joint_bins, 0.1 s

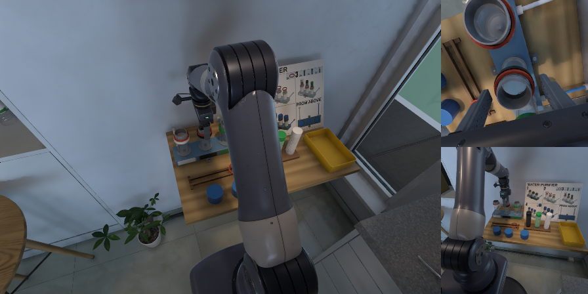R joints -2 45 70 0 65 92, 590 17 136, 0 0 -100, 100 -1 0, 74. Torso joints 547. Base. Head -17 50. Camera 15 131 719, 62 -19 -76, -30 -95 0

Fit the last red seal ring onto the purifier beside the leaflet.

128 126 127 128 131 128 172 128 128 128 128 128 128
